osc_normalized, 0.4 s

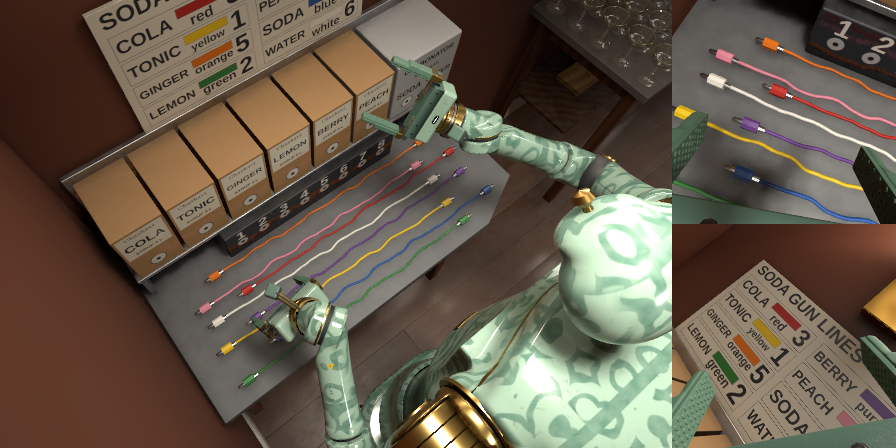R 533 -81 473, 70 63 34, 3 -50 86, 110. L 413 260 179, 63 11 -77, 17 -99 0, 110. Base. Camera 105 371 1212, 33 -27 -90, -61 -79 2

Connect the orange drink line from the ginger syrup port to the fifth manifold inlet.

[0.080, -0.306, -0.553, 0.513, 0.855, -0.381, -1.00, 0.000, 0.000, 0.000, 0.000, 0.000, 0.000, -1.00, 0.000, 0.000, 0.000]
